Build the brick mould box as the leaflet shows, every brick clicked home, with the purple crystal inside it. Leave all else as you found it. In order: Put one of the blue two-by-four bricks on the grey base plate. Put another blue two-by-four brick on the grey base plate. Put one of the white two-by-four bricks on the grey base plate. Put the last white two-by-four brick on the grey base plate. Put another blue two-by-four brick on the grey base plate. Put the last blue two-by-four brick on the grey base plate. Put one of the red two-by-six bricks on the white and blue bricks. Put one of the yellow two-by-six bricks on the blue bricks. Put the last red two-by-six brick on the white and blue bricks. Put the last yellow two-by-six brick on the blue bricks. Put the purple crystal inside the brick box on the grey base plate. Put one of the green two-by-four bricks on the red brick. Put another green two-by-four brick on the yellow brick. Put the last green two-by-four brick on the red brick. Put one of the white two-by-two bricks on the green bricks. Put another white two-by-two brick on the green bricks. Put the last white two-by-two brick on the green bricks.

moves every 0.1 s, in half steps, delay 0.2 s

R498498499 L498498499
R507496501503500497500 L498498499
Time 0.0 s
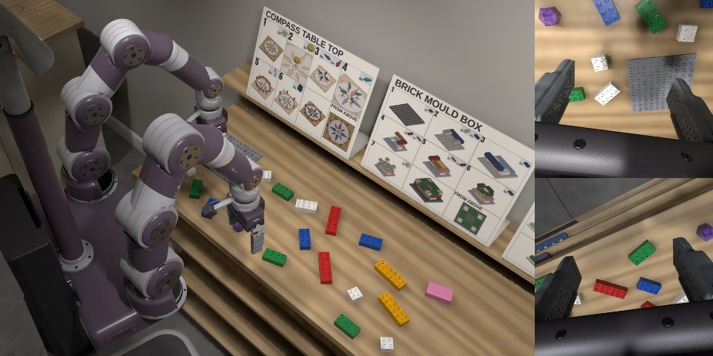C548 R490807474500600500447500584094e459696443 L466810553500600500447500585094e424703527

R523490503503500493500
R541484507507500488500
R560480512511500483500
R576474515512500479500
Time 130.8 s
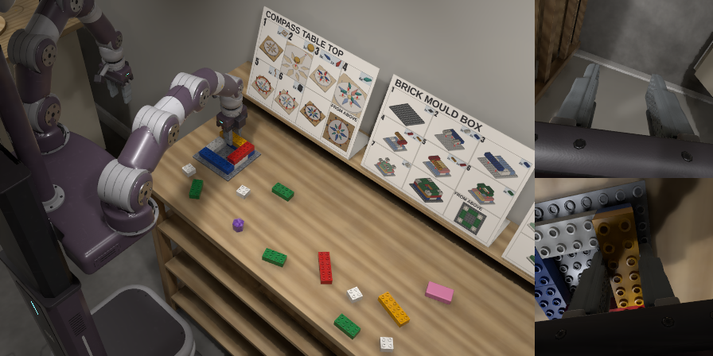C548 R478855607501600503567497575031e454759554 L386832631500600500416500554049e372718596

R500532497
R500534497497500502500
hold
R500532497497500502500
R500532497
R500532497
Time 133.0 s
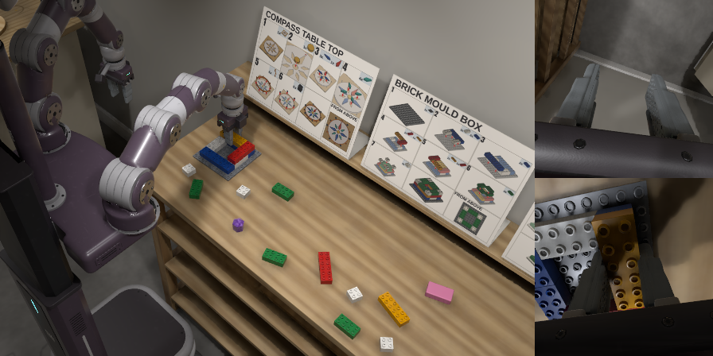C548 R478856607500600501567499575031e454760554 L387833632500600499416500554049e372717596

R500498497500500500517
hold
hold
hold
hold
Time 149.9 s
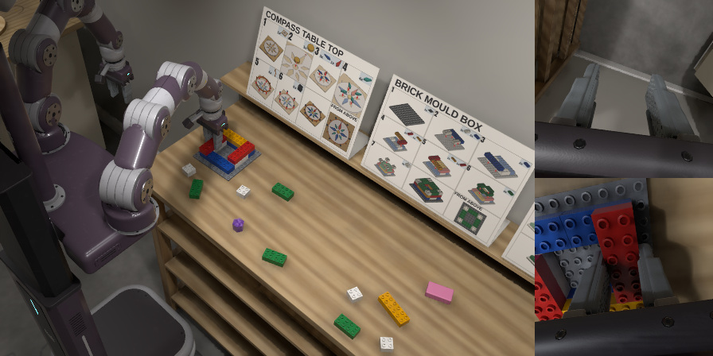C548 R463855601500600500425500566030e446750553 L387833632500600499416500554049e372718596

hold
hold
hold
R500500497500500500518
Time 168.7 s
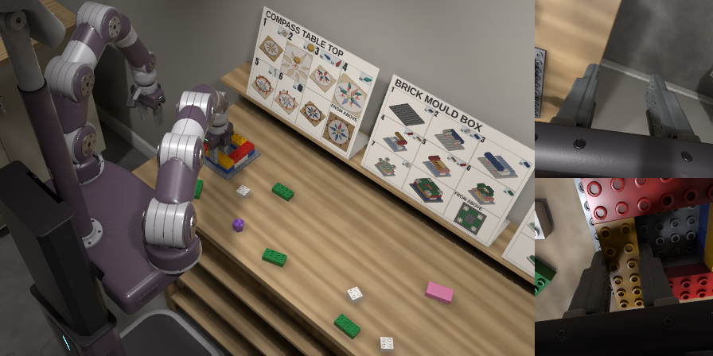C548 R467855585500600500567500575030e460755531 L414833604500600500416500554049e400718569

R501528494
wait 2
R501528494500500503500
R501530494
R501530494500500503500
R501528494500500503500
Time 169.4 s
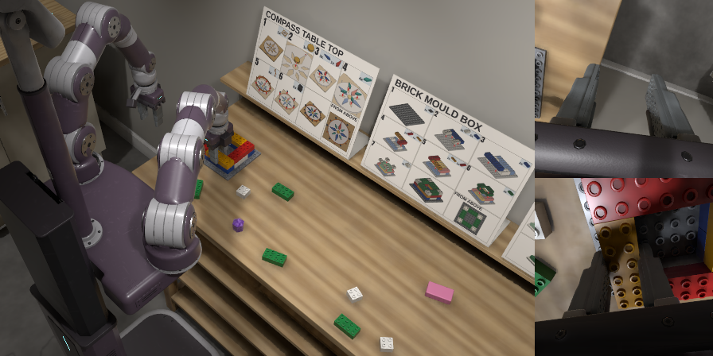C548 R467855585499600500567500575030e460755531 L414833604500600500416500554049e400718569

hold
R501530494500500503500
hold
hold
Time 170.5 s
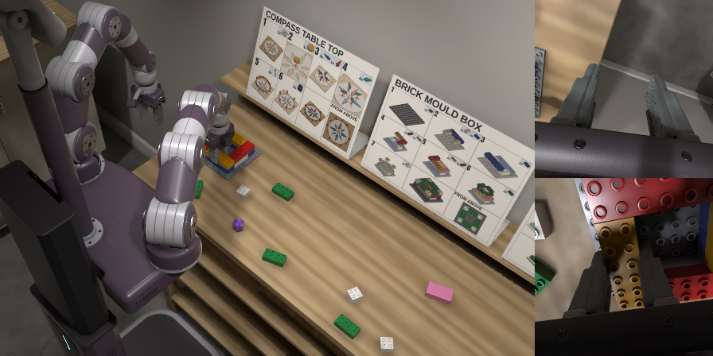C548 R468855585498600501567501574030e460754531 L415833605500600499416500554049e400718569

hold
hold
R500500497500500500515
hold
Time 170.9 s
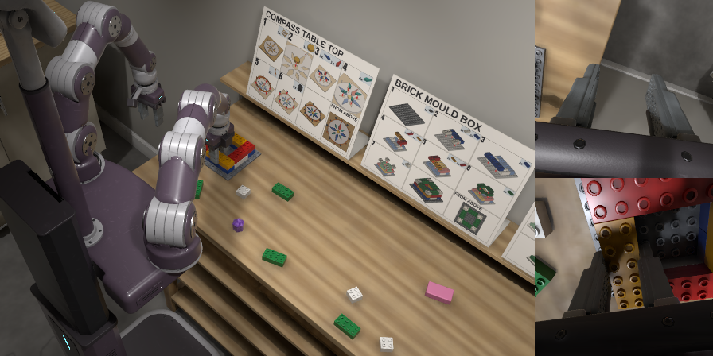C548 R467855585498600501567501575030e460754531 L415833605500600499416500554049e400717569

hold
hold
hold
hold
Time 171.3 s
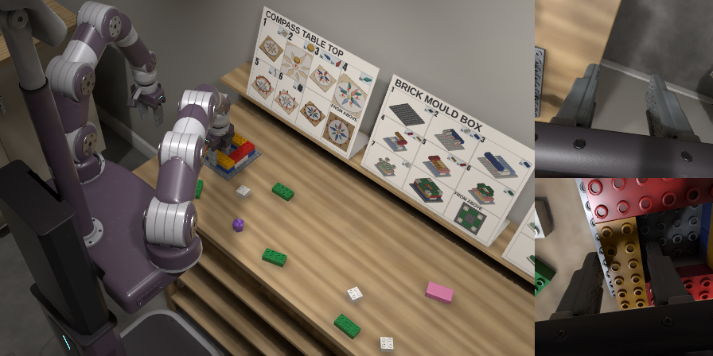C548 R467855585498600501567501575045e460754531 L415833605500600499416500554049e400717569

R500496497
R500486497
R500472497
R501452494
R502442486
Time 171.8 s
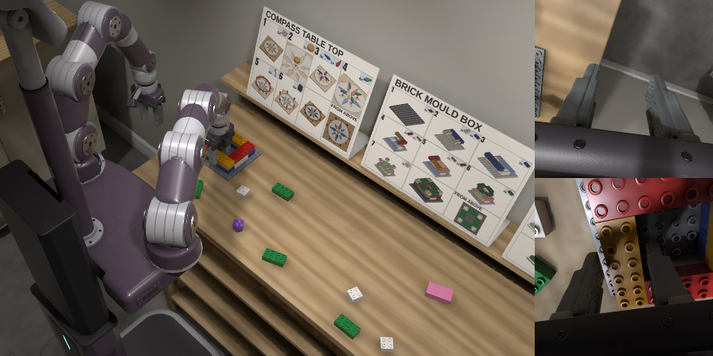C548 R468854585498600501567501575045e461753531 L415833605500600499416500554049e400717569

R510452460500488500500
R517470437500474500500
R519484423500466500500
R518494418497462500500
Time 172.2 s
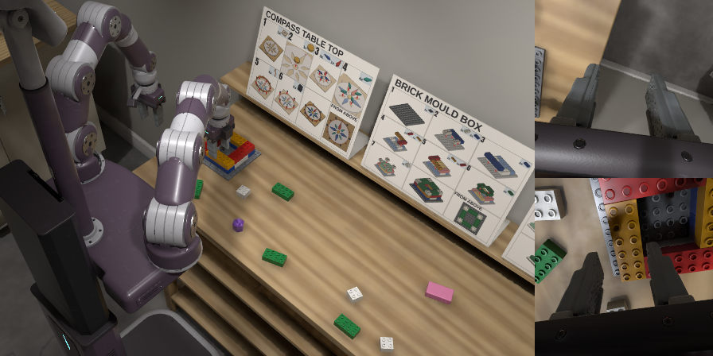C548 R468844581498600501564500577045e461743527 L415833605500600499416500554049e400717569

R519498415497460500500
R518500414499460498500
R519500415499462498500
R519500415499462498500
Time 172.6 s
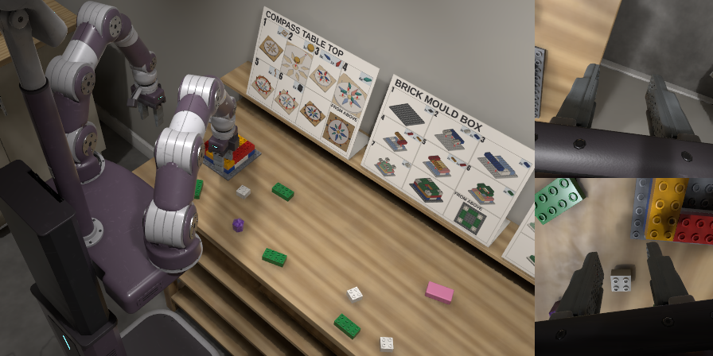C548 R473842565498600501541500591045e464733519 L415833605500600499416500554049e400717569

R519500413499460498500
R519500413499460498500
R519500415499462498500
R519500415499462498500
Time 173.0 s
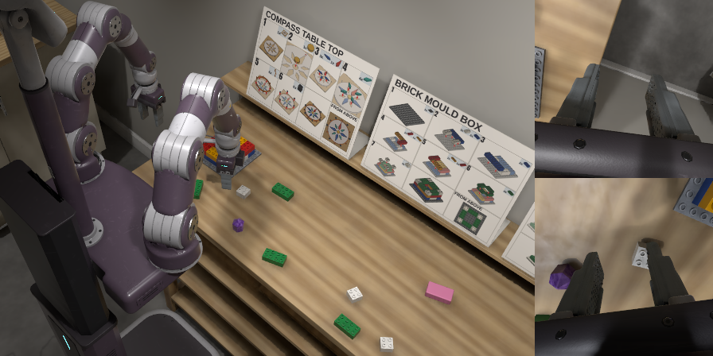C548 R478842545499600501510499600045e467725509 L415833605500600499416500554049e400717569

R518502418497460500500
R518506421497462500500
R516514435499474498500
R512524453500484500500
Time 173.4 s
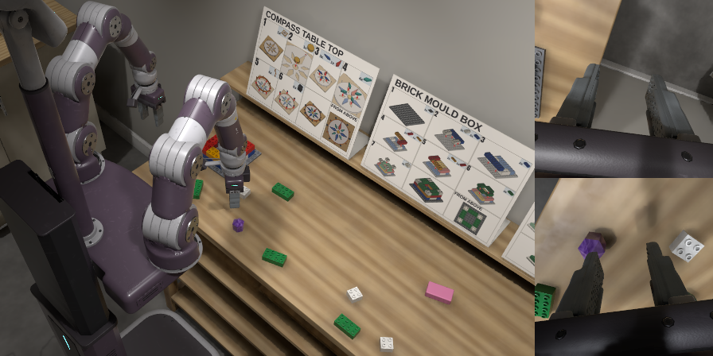C548 R482843528499600500481500598045e471721502 L415833605500600499416500554049e400717569

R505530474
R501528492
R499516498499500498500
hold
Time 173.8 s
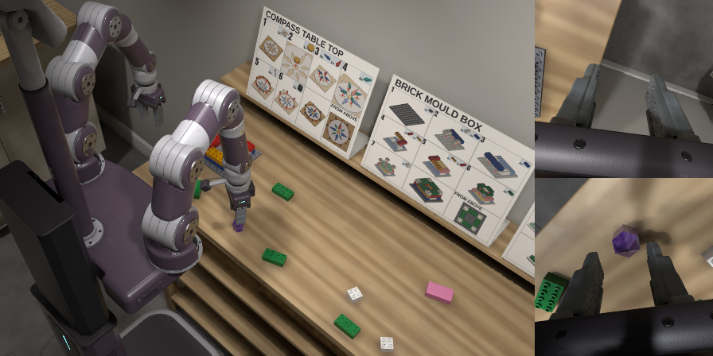C548 R484847520499600500471500596045e474723502 L415833605500600499416500554049e400717569

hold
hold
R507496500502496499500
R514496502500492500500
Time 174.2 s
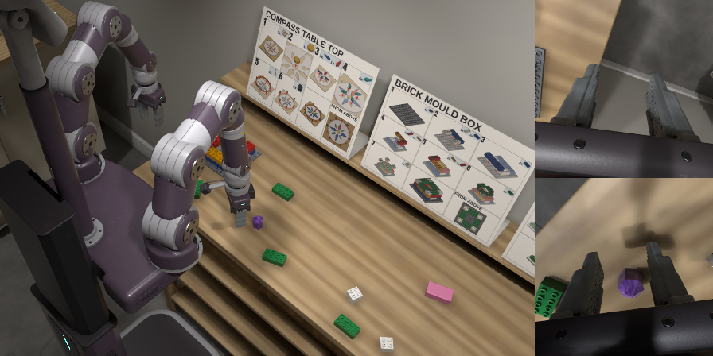C548 R484849520500600500471500596045e475725503 L415833605500600499416500554049e400717569

R524496505500488500500
R530498507500484500500
R536498508502480499500
R539500508502478499500
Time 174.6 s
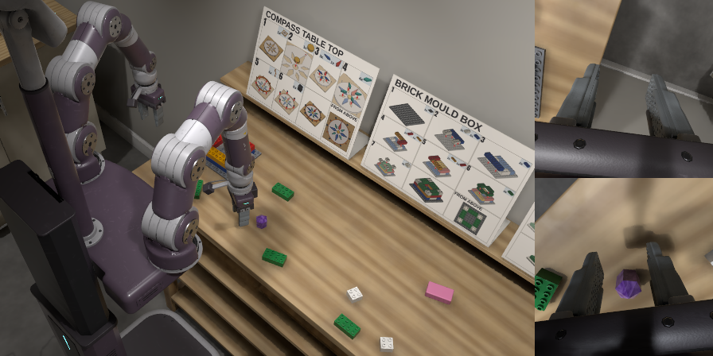C548 R487849521500600500466500594045e476725502 L415833605500600499416500554049e400717569

R536500505500480500500
R532504503500484500500
R524504502502488499500
R514504502502492499500
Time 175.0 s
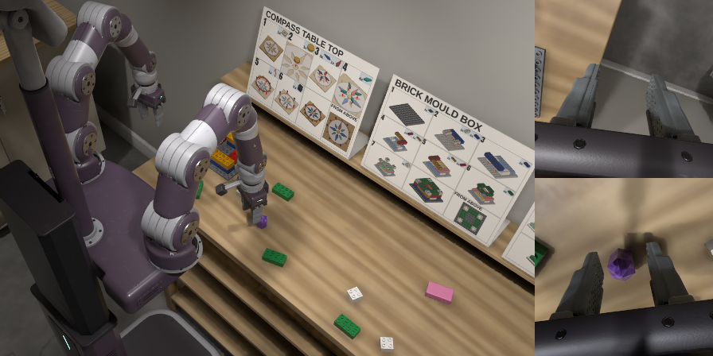C548 R496849523499600500451500587045e482727502 L415833605500600499416500554049e400717569

R507502500
R502500499499498498500
hold
hold
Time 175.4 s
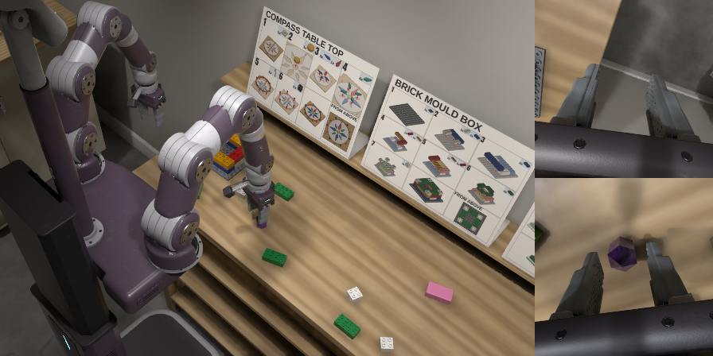C548 R499850524500600501447499585045e483728502 L415833605500600499416500554049e400717569

R500498497502500499505
R503502498
R507504500
R508506501
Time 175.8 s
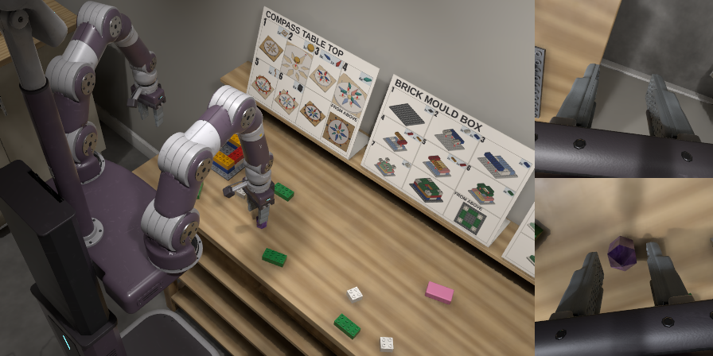C548 R499850524500600500446500584049e483728502 L415833605500600499416500554049e400717569

R506506501
R506506501
R506506501
R504508499
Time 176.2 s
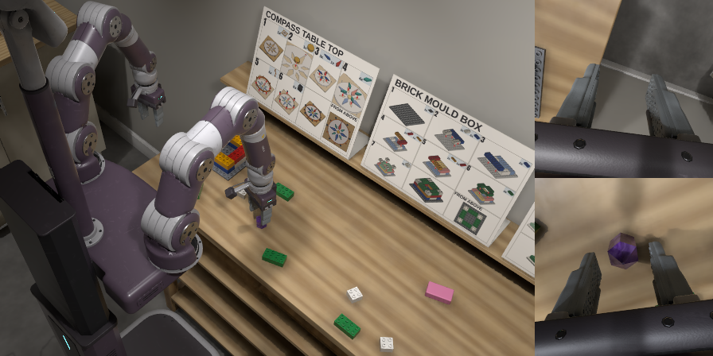C548 R500852524501600500446500584050e484730503 L415833605500600499416500554049e400717569

R503510498
R502510499
R502510499501500502500
R500510497
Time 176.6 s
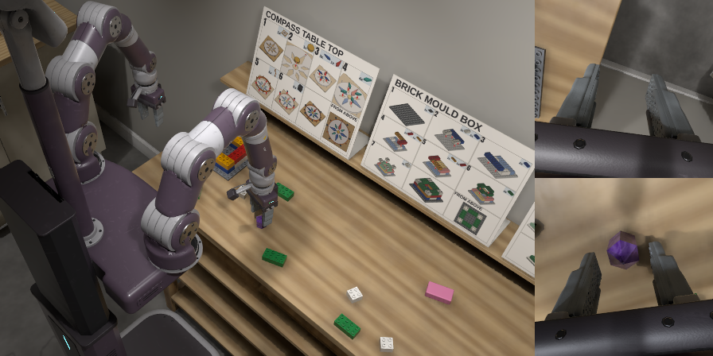C548 R501854525501600500446500584050e485732504 L415833605500600499416500554049e400717569

R500510497
R499510498
R499510498
R499510498
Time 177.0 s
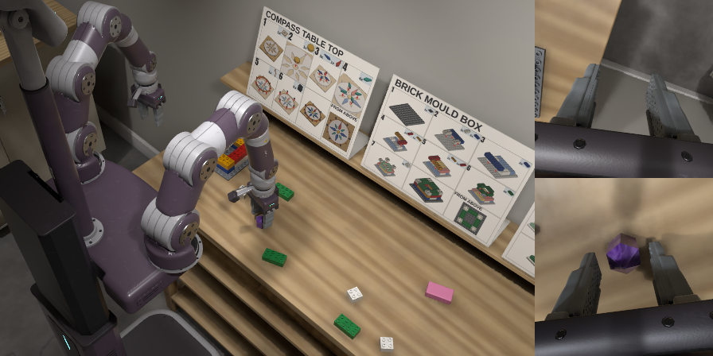C548 R502856525500600501446499584050e486734504 L415833605500600499416500554049e400717569

R500508497
R500504497
R499500498500502500500
hold
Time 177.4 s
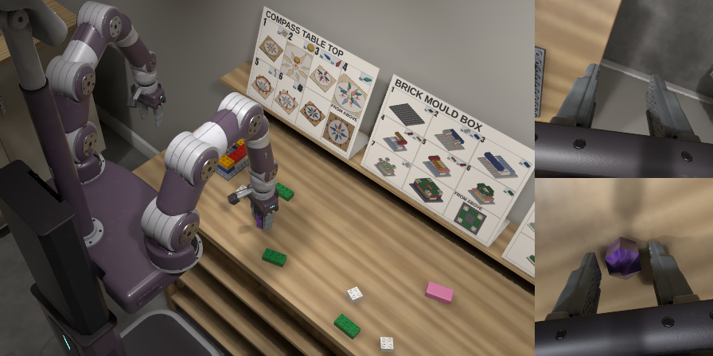C548 R502859525500600501446499584050e487736505 L415833605500600499416500554049e400717569

hold
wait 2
R500498497500500500496
hold
hold
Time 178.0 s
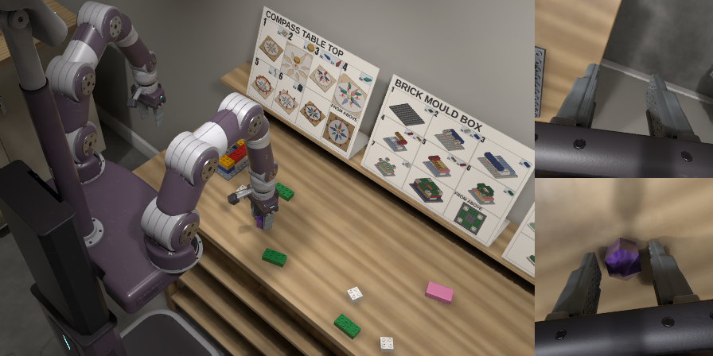C548 R501859525500600501447499585050e487736505 L415833605500600499416500554049e400717569

R499500498500500500496
hold
R499498498500500500496
hold
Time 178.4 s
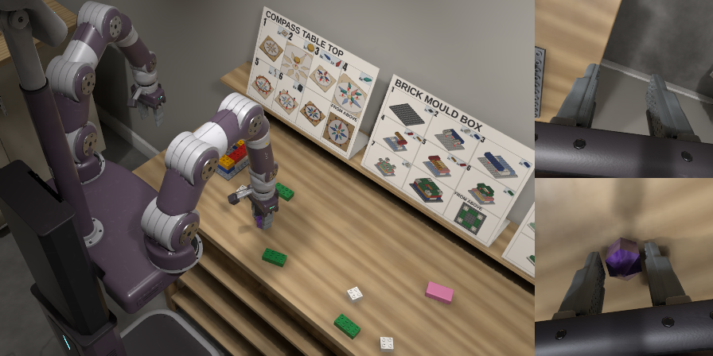C548 R501859525500600500447499585042e487736505 L415833605500600499416500554049e400717569

R500498497500500500496
hold
R500500500502500499496
hold
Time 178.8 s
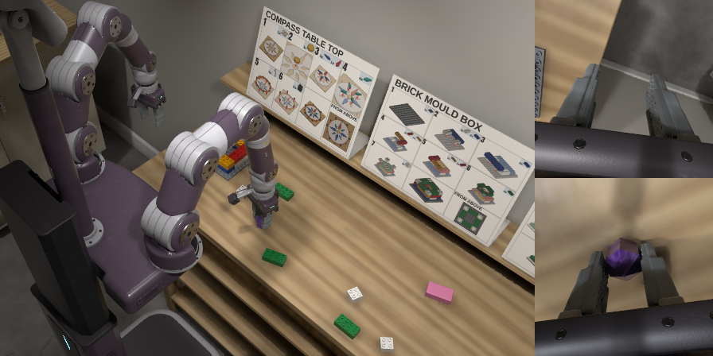C548 R502859525500600500447500585035e487736505 L415833605500600499416500554049e400717569

hold
hold
hold
R500482497
R500462497500498500500
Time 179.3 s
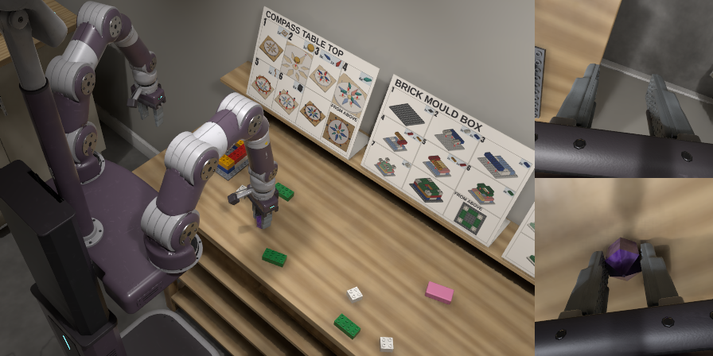C548 R502859525500600501447499585035e487736505 L415833605500600499416500554049e400717569

R500438500
R498426507500496500500
R485434534500490500500
R473452563500486500500
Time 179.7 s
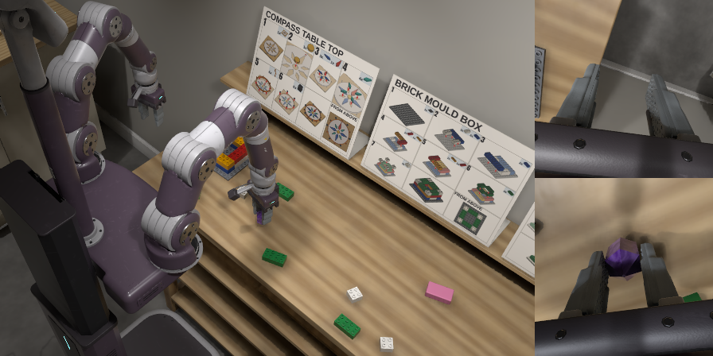C548 R502852525500600501446499584035e485730503 L415833605500600499416500554049e400717569

R466474584500486500500
R462492592502486499500
R457498595502486499500
R455498592502486499500
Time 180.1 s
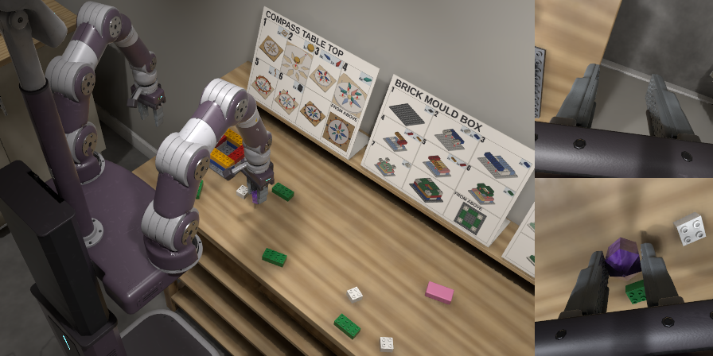C548 R497841537501600501439500579035e478724505 L415833605500600500416500554049e400717569

R456500594503486500500
R459502594504486499500
R459504594504486499500
R459502594503488500500
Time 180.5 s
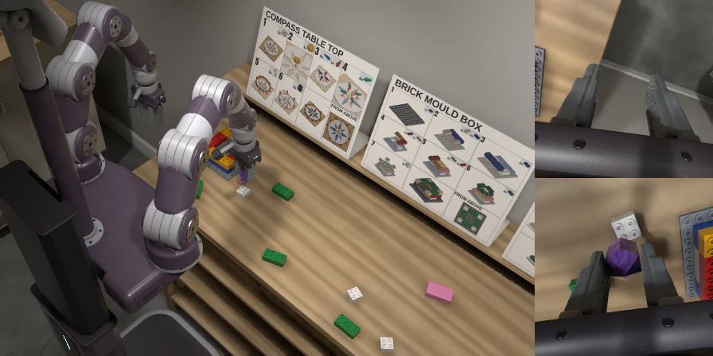C548 R488841557502600501431501573035e471730515 L415833605500600500416500554049e400717569

R459500594503492500500
R461498590
R469500579
R478504567
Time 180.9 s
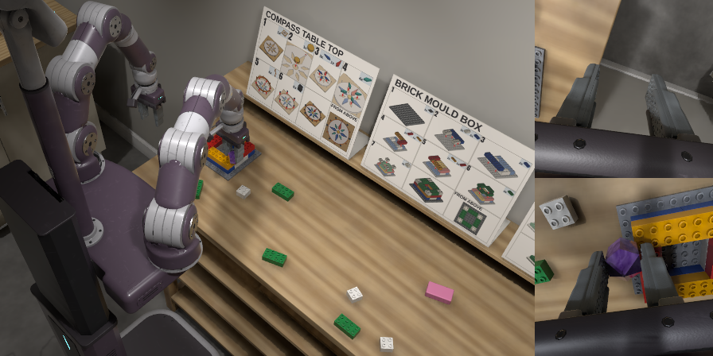C548 R479842577502600502426501567035e465739524 L415833605500600500416500554049e400717569

R486508551
R491508534
R493506518
hold
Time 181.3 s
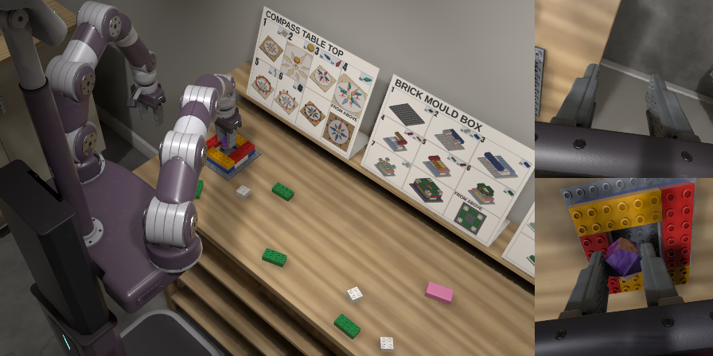C548 R474843592502600502426500567035e462751531 L415833605500600500416500554049e400717569

hold
hold
R502500499
R501504502
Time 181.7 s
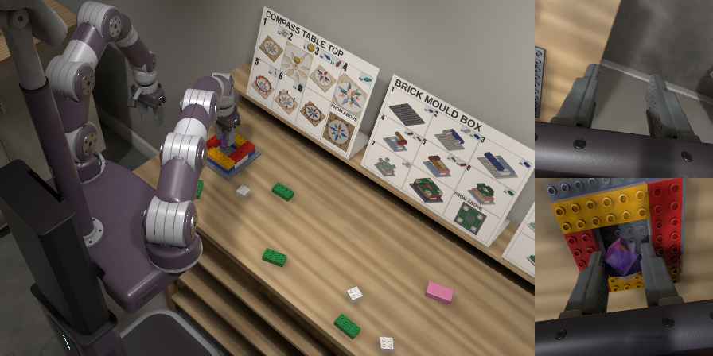C548 R473844594502600503425500567035e461754532 L415833605500600499416500554049e400717569

R501510502
R502514499
R502516499
R500518497
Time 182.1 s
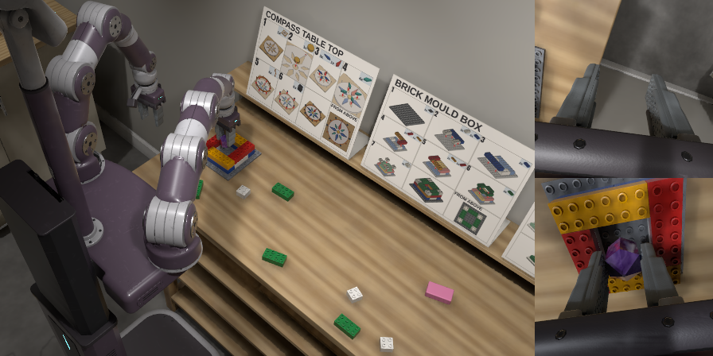C548 R473845595502600503425500567035e462756532 L415833605500600499416500554049e400717569

R499514498
R499510498
hold
hold
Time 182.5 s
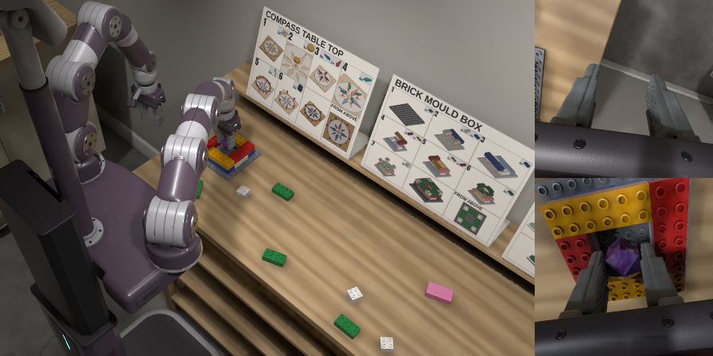C548 R473849595502600503425500567035e462759533 L415833605500600499416500554049e400717569

hold
R501498494
R501500494
R502504496
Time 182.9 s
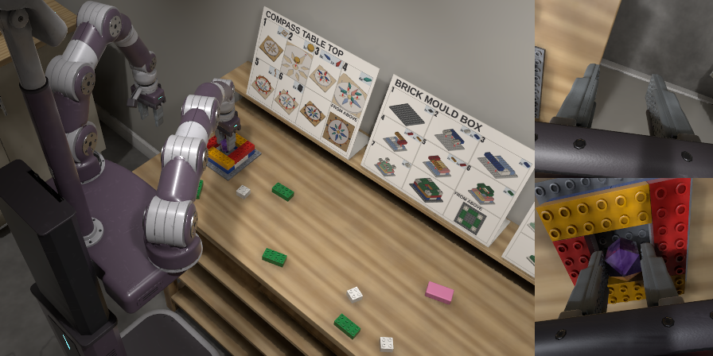C548 R473850595502600503425500567035e462760533 L415833605500600499416500554049e400717569

R500508497
R500508497
R500508497
R500510497
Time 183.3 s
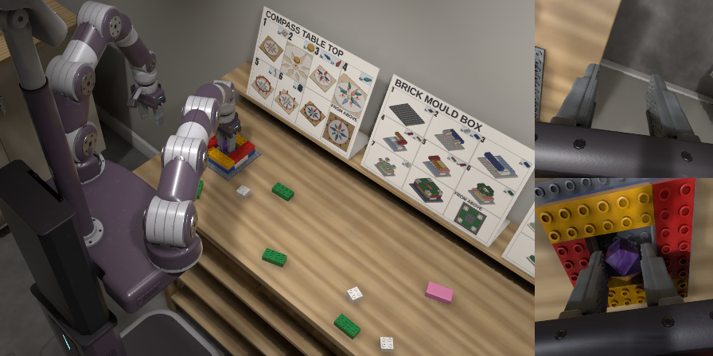C548 R473851595502600503425500567035e462761533 L415833605500600499416500554049e400717569

R499510496
R499508496
R499506498
R499504498
